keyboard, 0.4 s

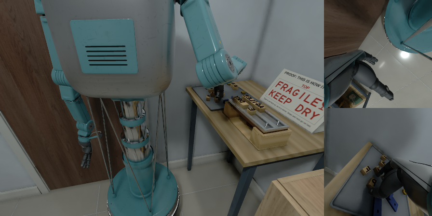R 289 426 808, 0 100 0, -4 0 100, 26, tips 15 18 124, 15 76 126, 6 44 74. L -435 726 611, -4 57 -82, 25 -79 -56, 96, tips 15 12 123, 21 -106 124, 4 -106 125. Base. Camera 1268, -1 52 85, 100 3 0

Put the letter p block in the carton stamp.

R> a1 f12 x1
